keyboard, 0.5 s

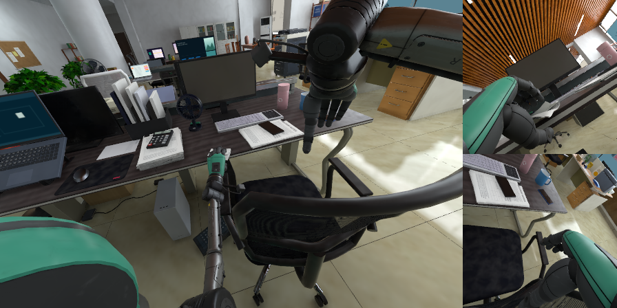R 158 198 312, 0 100 0, 51 0 86, 96, tips 15 -12 123, 21 106 124, 4 106 125, -13 107 122, -28 104 102. L -87 459 585, 9 47 88, -2 88 -47, 48, tips 15 -16 124, 21 -78 125, 4 -78 125, -13 -79 122, -28 -81 109. Camera 1221, -7 60 80, 99 12 0

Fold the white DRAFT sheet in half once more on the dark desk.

L> d1 f2 s3
